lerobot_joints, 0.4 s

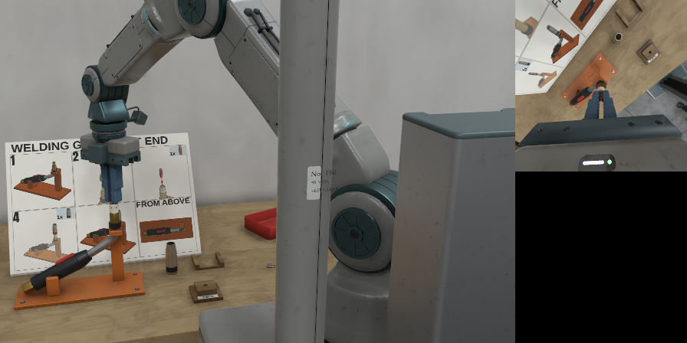R joints -39 39 -8 83 6 59 70, 546 326 1004, 0 0 -100, -66 -76 0, 7. Torso joints 555. Base. Camera -571 330 1373, 93 -25 -28, -26 -97 1
{"j1.pos": -39.3, "j2.pos": 38.9, "j3.pos": -8.4, "j4.pos": 82.8, "j5.pos": 6.3, "j6.pos": 58.7, "j7.pos": 70.4, "grip.pos": 6, "t1.pos": 555.0, "forward.pos": 0.0, "left.pos": 0.0, "turn_left.pos": 0.0}

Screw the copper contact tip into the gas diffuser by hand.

{"j1.pos": -45.1, "j2.pos": 39.8, "j3.pos": -17.5, "j4.pos": 82.8, "j5.pos": 13.1, "j6.pos": 59.3, "j7.pos": 105.9, "grip.pos": 20, "t1.pos": 555.0, "forward.pos": 0.0, "left.pos": 0.0, "turn_left.pos": 0.0}
